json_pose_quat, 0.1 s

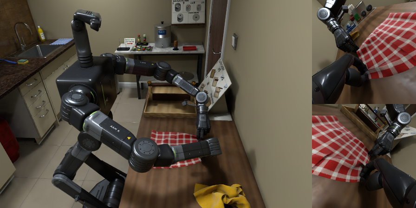R 540 -93 14, 1 8 -100, -4 100 8, 0, tips 15 41 122, 23 55 124, 6 55 124, -10 40 64, -21 39 58. L 536 65 13, 0 -8 -100, 0 100 -8, 0, tips 16 -41 122, 22 -56 124, 6 -57 124, -10 -43 56, -22 -42 51. Base. Camera 423 -876 833, -11 84 -54, 99 11 -4
{"right": {"position": [0.540, -0.093, 0.014], "rotation": [0.004, -0.021, 0.999, 0.039], "gripper": 0.000, "thumb": [0.015, 0.041, 0.122], "index": [0.023, 0.055, 0.124], "middle": [0.006, 0.055, 0.124], "ring": [-0.010, 0.040, 0.064], "little": [-0.021, 0.039, 0.058]}, "left": {"position": [0.536, 0.065, 0.013], "rotation": [0.001, -0.003, 0.999, -0.042], "gripper": 0.000, "thumb": [0.016, -0.041, 0.122], "index": [0.022, -0.056, 0.124], "middle": [0.006, -0.057, 0.124], "ring": [-0.010, -0.043, 0.056], "little": [-0.022, -0.042, 0.051]}, "base": [0.000, 0.000, 0.000]}

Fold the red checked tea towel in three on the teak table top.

{"right": {"position": [0.541, -0.090, 0.012], "rotation": [-0.001, -0.021, 0.999, 0.045], "gripper": 0.001, "thumb": [0.015, 0.038, 0.125], "index": [0.023, 0.055, 0.126], "middle": [0.006, 0.054, 0.126], "ring": [-0.010, 0.040, 0.066], "little": [-0.021, 0.039, 0.060]}, "left": {"position": [0.535, 0.062, 0.009], "rotation": [0.001, -0.002, 0.999, -0.041], "thumb": [0.017, -0.051, 0.119], "index": [0.022, -0.052, 0.123], "middle": [0.006, -0.051, 0.122], "ring": [-0.010, -0.044, 0.056]}}
